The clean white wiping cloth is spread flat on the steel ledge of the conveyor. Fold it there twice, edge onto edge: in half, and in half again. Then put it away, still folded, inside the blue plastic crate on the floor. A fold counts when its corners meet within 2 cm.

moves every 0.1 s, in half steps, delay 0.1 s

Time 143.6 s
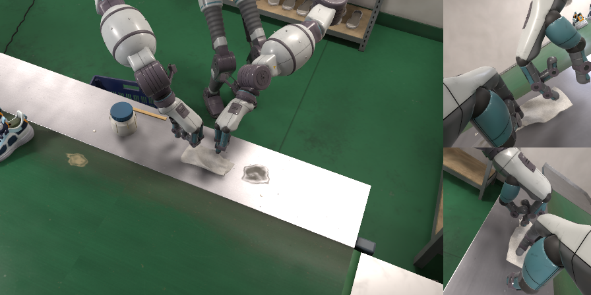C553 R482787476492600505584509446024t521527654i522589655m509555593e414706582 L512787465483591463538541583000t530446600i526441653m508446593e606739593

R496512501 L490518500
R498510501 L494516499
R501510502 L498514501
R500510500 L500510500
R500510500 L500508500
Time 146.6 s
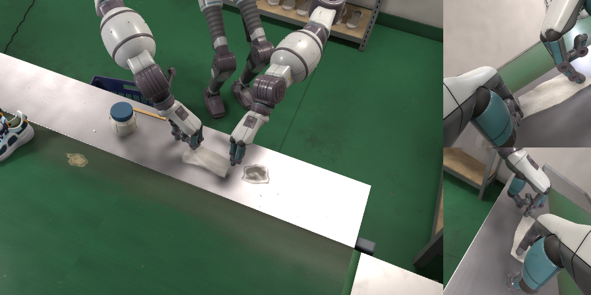C553 R482790477493600504584508446025t521527654i522590655m509555593e414707582 L525792458485593467538537585000t530445600i526440654m508446593e606739593

Ri500499499
L499504498i500502499
L499506496
Ri500499500
hold
Li500502500
Li500501500
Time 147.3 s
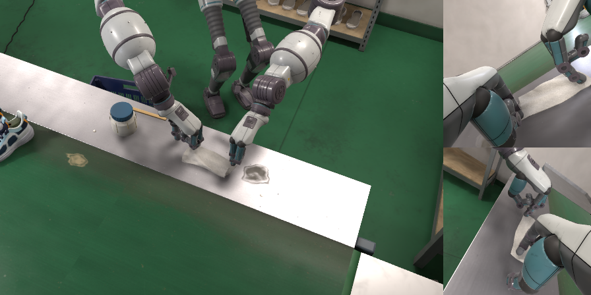C553 R482790477493600504584508446025t521527654i522590654m509555593e414707582 L524792457485593467538537585000t530445600i526441653m508446593e605739593

Ri500498501 L500502500i500502499
L502484503i500501500
L506464508
Ri500499500 L516462525i500498501
L525474544e573476510
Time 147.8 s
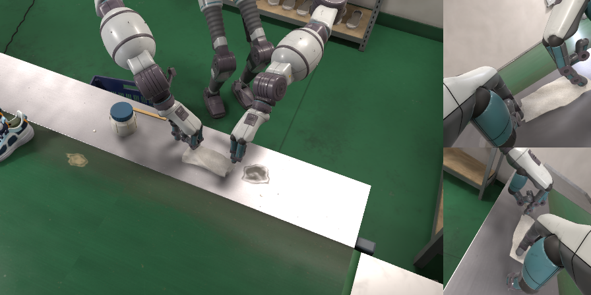C553 R482790477493600504584508446024t521527654i522589655m509555593e414707582 L526787459485593467538537585000t530445600i526441653m508446593e611736593

L530488550
R497512500 L527496545
R497512500 L516502528503500500500
hold
Ri500501500
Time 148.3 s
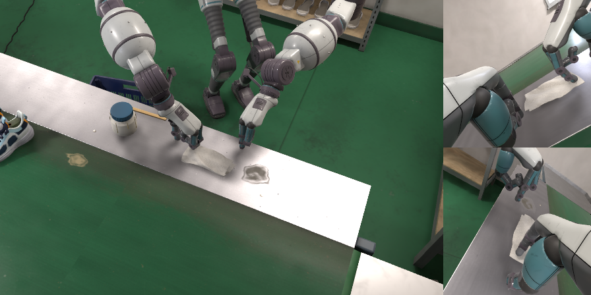C553 R482790477493600504584508446024t521527654i522588655m509555593e414707582 L532784470485593466538537585000t530445600i526439654m508446593e625734596

hold
R498508501t500499500 L501500502
R498490501i499502500 L512500519
R504472495 L523500540
R527468480499496498500 L527498552
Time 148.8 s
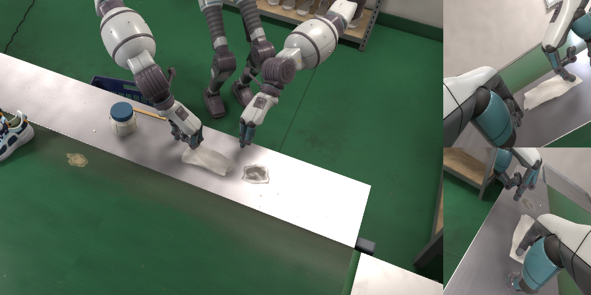C553 R482790477493600505584509446025t521527654i522589655m509555593e414707582 L533784471485593467538536585000t530445600i526439654m508446593e627734597

R551476464496492495500 L528496554e560498523
R556492455496492495500 L526500548e550498520
R558498454496494495500 L520502540e542500519
R559498455496496495500 L510502523
R560498457498496497500
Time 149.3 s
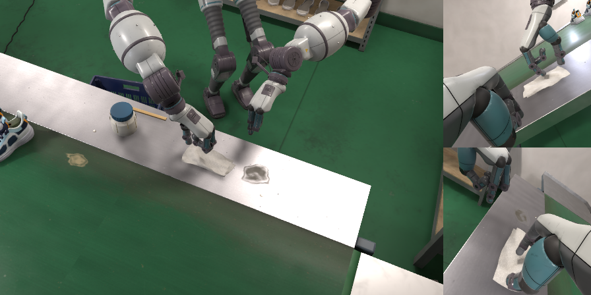C553 R494785467496600502587505450026t521526654i522590655m509555593e424706574 L539783484485593467538537585000t530445600i526439654m508446593e642735603

R561502459498496497500 L500500500
R563506460
R556508468 L500500500
R546508478
R526504488
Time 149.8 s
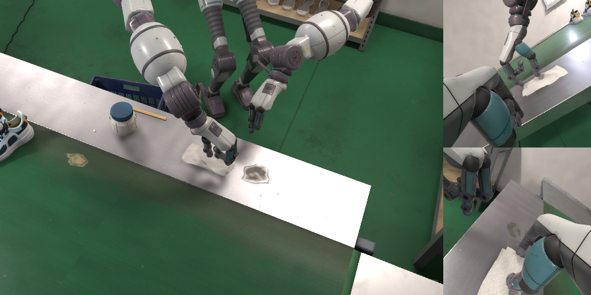C553 R512785456498600501588502453026t521526654i522590655m509555593e443709563 L540784485485593467538536585000t530445600i526439654m508446593e643735603

hold
hold
hold
hold
hold
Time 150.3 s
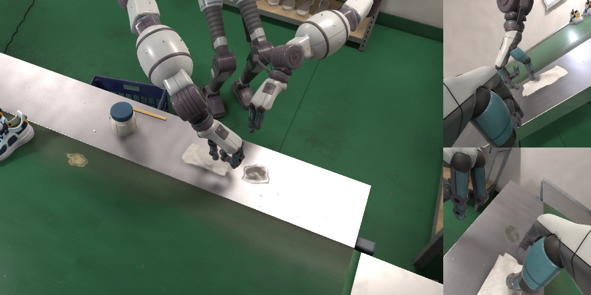C553 R514786455498600501588502453026t521526654i522590655m509555593e444709563 L540783486485593467538536585000t530445600i526439654m508446593e643735603

L500500500
hold
hold
L501500502
hold
hold
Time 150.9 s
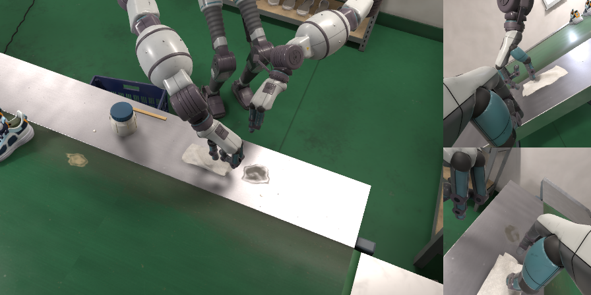C553 R513786455498600501588502452026t521526654i522590655m509555593e444709563 L540783486485593467538536585000t530445600i526439654m508446593e643735604

R502502499500500497500
R502508499499500496500
R502512499498500497500
R503510498498500497500
R505508496
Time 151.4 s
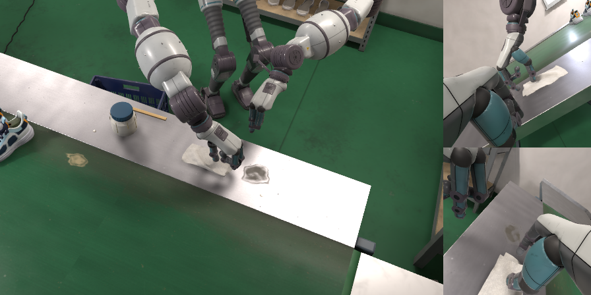C553 R514788454501600500588499452026t521526654i522590655m509555593e444711563 L540783486485593467538536585000t530445600i526439654m508446593e643735604

R503510498
R503512500
R500512500
R500512500
R500512500
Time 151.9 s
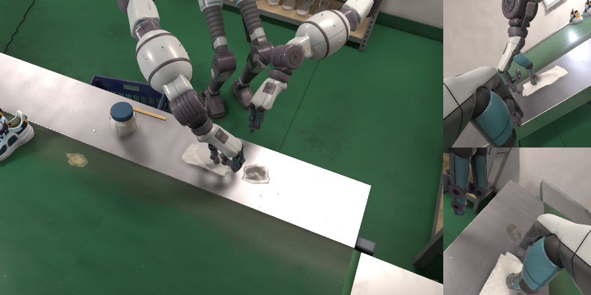C553 R515791454501600500588499452026t521526654i522590655m509555593e444712562 L540783486485593467538536585000t530445600i526439654m508446593e643735604

R500512500
R500500500
hold
hold
hold
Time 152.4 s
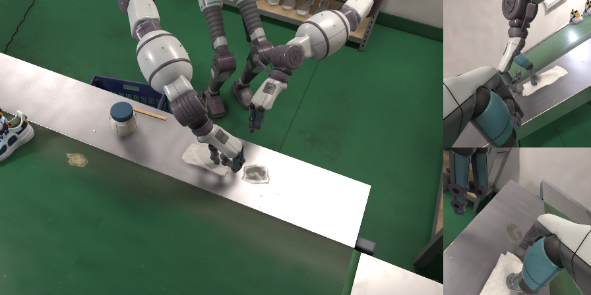C553 R515791454501600500588499452026t521526653i522590655m509555593e444712562 L540783486485593467538536585000t530445600i526439654m508446593e643735604

hold
hold
R500508500
R500512500
hold
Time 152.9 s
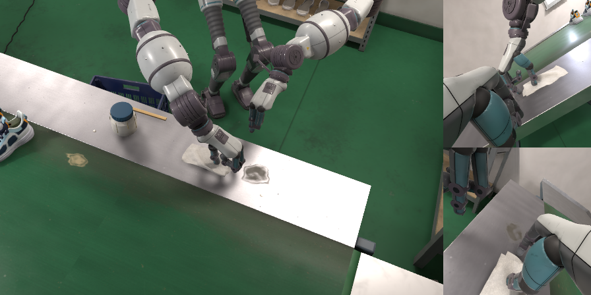C553 R515791454501600499588499452026t521526653i522590655m509555593e444712562 L540783486485593467538536585000t530445600i526439654m508446593e643735604

R499512498
R499512498t501500499
hold
hold
R500510500500500500500
R500512500t501500501
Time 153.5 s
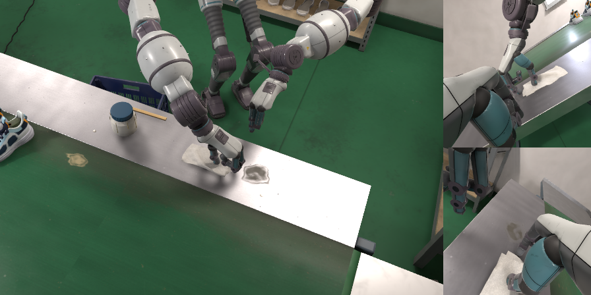C553 R515791454500600500588500452026t521526652i522590655m509555593e445712562 L540783486485593467538536585000t530445600i526439654m508446593e643735604

Ri500499500
hold
Rt501500501
R499512498502500499500
hold
R500512500
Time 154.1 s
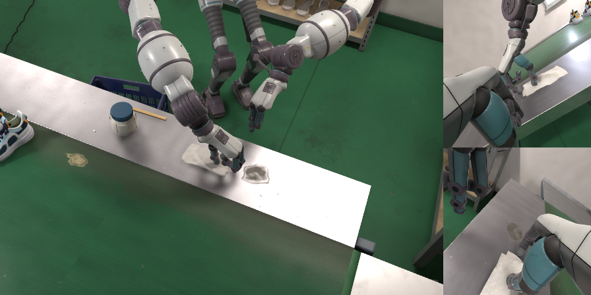C553 R515791454500600500588500452025t521527653i522589655m509555593e445712562 L540783486485593467538536585000t530445600i526439654m508446593e643735604

hold
R500514500500500500500
hold
hold
Rt500504500i500497500
Rt500505500i500495500
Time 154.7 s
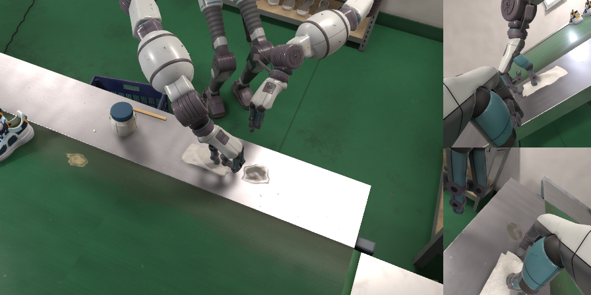C553 R515791454499600500588501452025t521527653i522589655m509555593e445712562 L540783486485593467538536585000t530445600i526439654m508446593e643735604

Rt500506500i501495500
Rt500505500i500495500
Rt500505500i500495500
Rt501505500i501495500
R500514500t501505500i501494500
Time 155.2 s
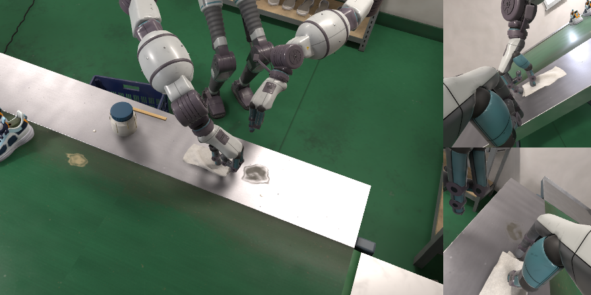C553 R515791454500600500588501452015t521533654i523583655m509555593e445712562 L540783486485593467538536585000t530445600i526439654m508446593e643735604

Rt501505500i501494500
Rt500505500i500494500
Rt500505500i501494500
Rt500505500i501493500
Rt500505500i501493500
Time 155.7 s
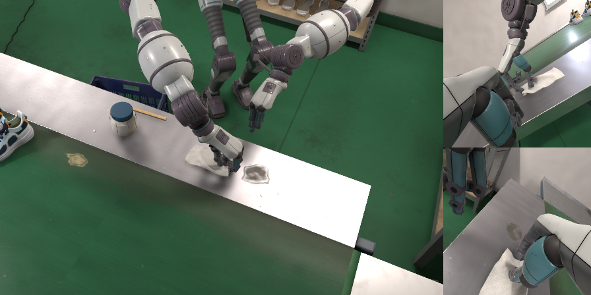C553 R515791454500600500588500452005t521540654i524576656m509555593e445712562 L540783486485593467538536585000t530445600i526439654m508446593e643735604

Rt500505499i501492499
Rt500506500i501490499
Ri501491499
Rt500504500i501491498
Rt500505500i501492498
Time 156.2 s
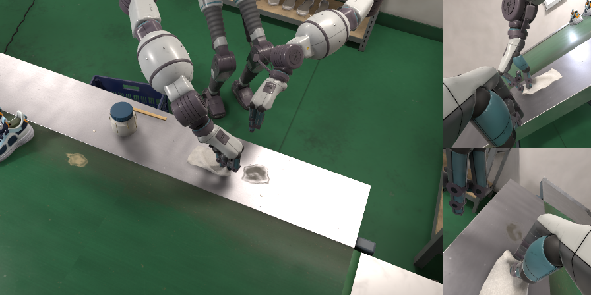C553 R515791454500600500588500452000t521547654i524568656m509555593e445712562 L540783486485593467538536585000t530445600i526439654m508446593e643735604

Rt500502500i500496499
Rt501510497i502487496m500500498
Rt502520493i504476491m500499496
Rt503526489i506470487
Rm500500496
Rm500500496
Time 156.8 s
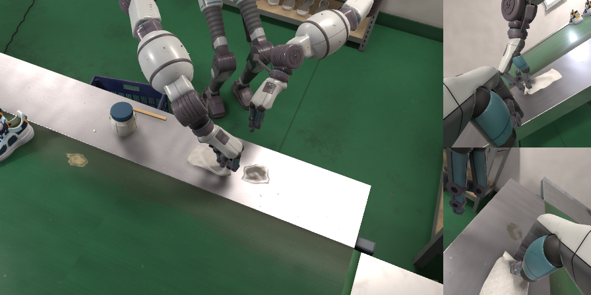C553 R515791454500600500588500452000t521548653i525567656m509554590e445712562 L540783486485593467538536585000t530445600i526439654m508446593e643735604

Rt503526490m500500496
Rm500500496
Rm500500496
Rm500500496
R496504501500498500500t503522492i505475490m500500496
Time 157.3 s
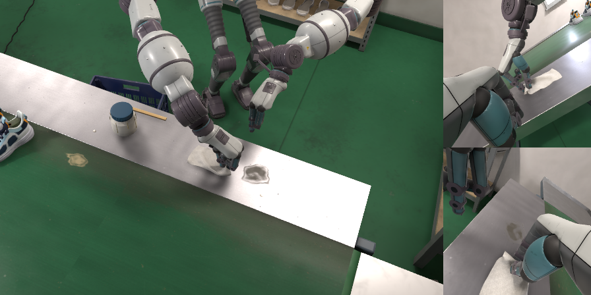C553 R515791454500600500588500452000t521548653i525567656m509554583e445712562 L540783486485593467538536585000t530445600i526439654m508446593e643735604

R492490503498498497500t502519493i504478491m500501497
R485478506493500488500t502517494i504480492
R474474515489502478500t501516495i503481493m500501499
R466482521486502475500t501515495i502482493
R460490520485502474500t501514496i502483494 L498500501
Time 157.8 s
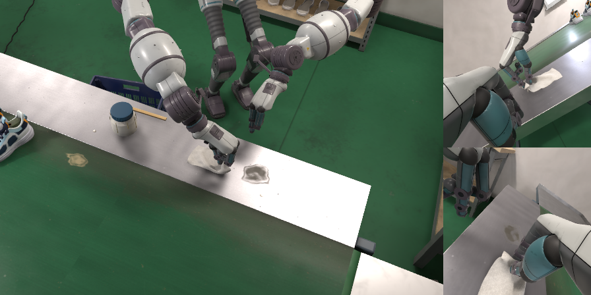C553 R511787456510599494587488452000t521548653i524567656m509555579e432714568 L540783486485593467538536585000t530445600i526439654m508446593e644735604

R462498519486504475500
R460502520490504480500t502513496i503483495
R464504519494502485500
R468510517497500490500t501513496i502484495
R478510511498500494500 L502500499
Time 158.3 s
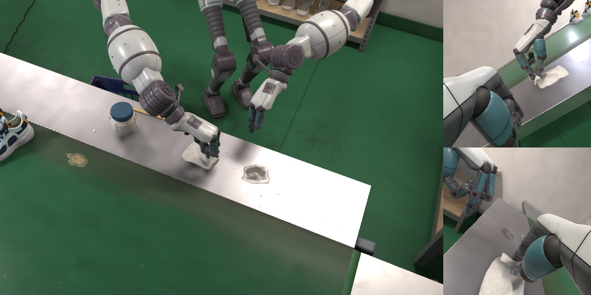C553 R503786460526595484582469452000t521547654i525566655m509555579e418720577 L540783486485593467538536585000t530445600i526439654m508446593e643735604

R491506504
R498502501
hold
hold
R500500500
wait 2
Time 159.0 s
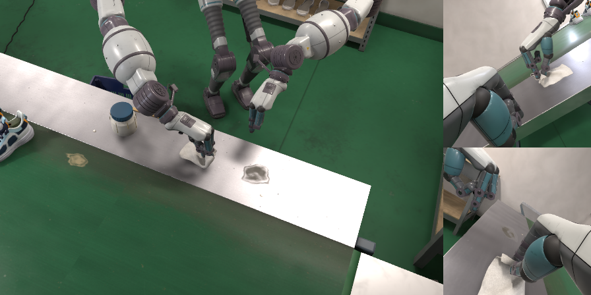C553 R500787462529594483581467452000t521547654i525566656m509555579e416722580 L540783486485593467538536585000t530445600i526439654m508446593e643735604

L498500501
hold
hold
hold
R500488503502500503500
R496476505505500506500
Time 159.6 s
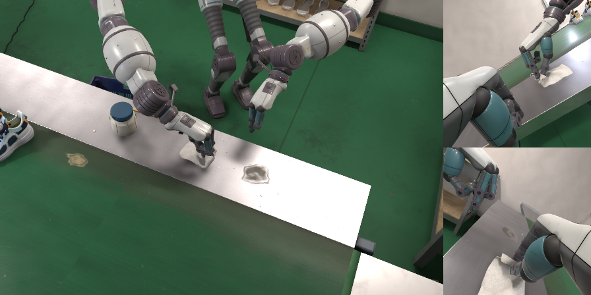C553 R500787462529594483581467452000t521547654i525566656m509555579e416722580 L540783486485593467538536585000t530445600i526439654m508446593e643735604

R492470509503500508500
R487474512502500506500
R482478513502498503500
R481486512
R486494508
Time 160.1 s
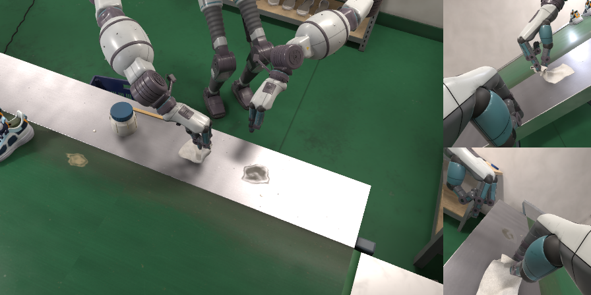C553 R496780465524596486583472452000t521547654i525566656m509555579e414717581 L540783486485593467538536585000t530445600i526439654m508446593e643735604

hold
hold
hold
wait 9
R495504506
R490510513499498498500
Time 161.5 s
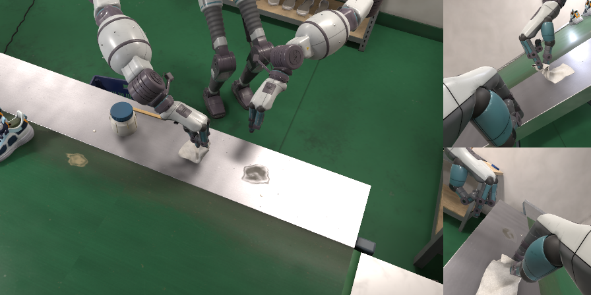C553 R495780466524596486583472452000t521547654i525566656m509555579e412717583 L540783486485593467538536585000t530445600i526439654m508446593e643735604

R488514514498498497500 L500500500
R490518513498500497500
R491522512498500497500
R493520508498500494500
hold
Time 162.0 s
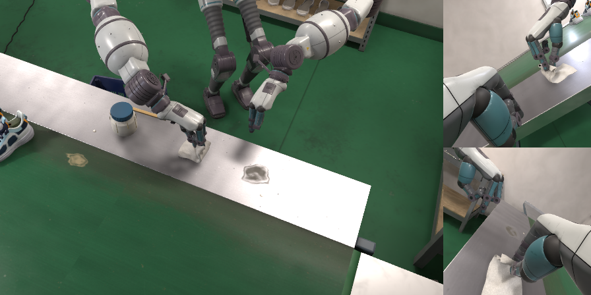C553 R493784469527595484583469453000t521547654i525566656m509555579e408720586 L540783486485593467538536585000t530445600i526439654m508446593e643735604

R498504501
hold
hold
hold
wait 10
L480502523491502504500
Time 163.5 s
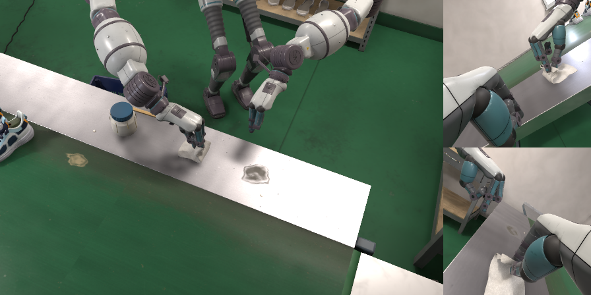C553 R492785470528595484582468453000t521547654i525566656m509555579e408720586 L540783486485593467538536585000t530445600i526439654m508446593e643735604

L457502545482506509500
L443504553477506510500
L435502547477506510500e495580516
L425504537480506510500e477576510
L419504526482506509500e464572505
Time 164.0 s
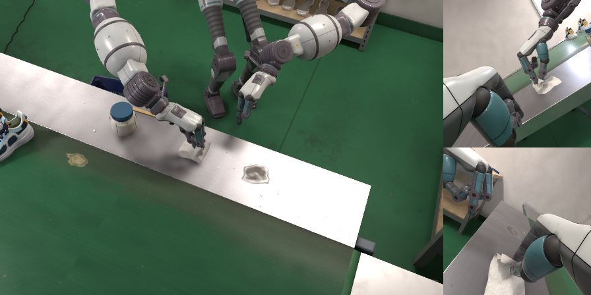C553 R492785470528595484582468453000t521547654i525566656m509555579e408720586 L528783495477586455539551577000t530445600i526439654m508446593e645750607

L418504507486504508500e445556494
L417504490491502504500e432538483
L421508475e425520477
L425514467e420512477
L431516459e422496476
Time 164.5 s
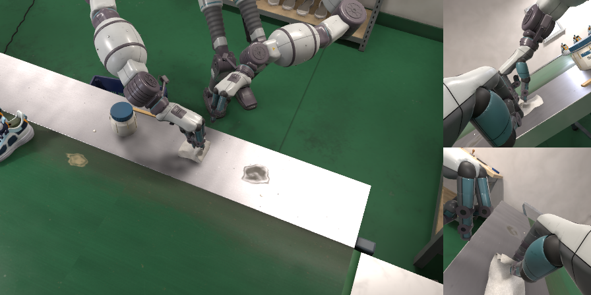C553 R492785470528595484582468453000t521547654i525566656m509555579e408720586 L504785494471580447538560570000t530445600i526439654m508446593e625762603

L441520455e428476471
L459518456e443478478
L477514462e459490489
L493506478
L500500493
